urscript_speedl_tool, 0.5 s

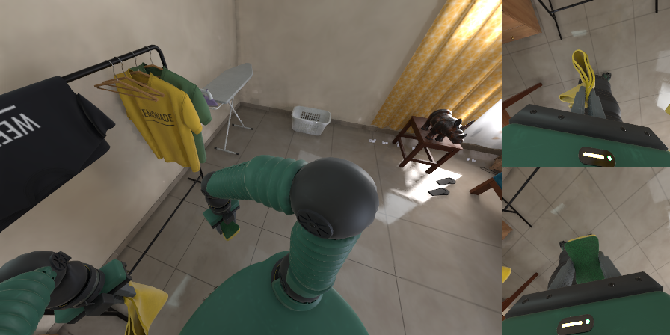R -92 629 263, 1 100 0, 74 -1 67, 52. L -326 560 45, 0 100 0, 74 0 68, 8. Base. Head -43 49. Camera 842, 0 75 66, 100 0 0

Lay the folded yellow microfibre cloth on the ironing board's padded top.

speedl(in_tool([0.000, 0.003, 0.000, 0.00, 0.00, 0.00]), a=5) # right
rq_move(138) # right
speedl(in_tool([0.000, 0.003, 0.000, 0.00, 0.00, 0.00]), a=5) # left
rq_move(245) # left
set_base([0.037, -0.098, 0.030])
set_head([0.00, 0.00])
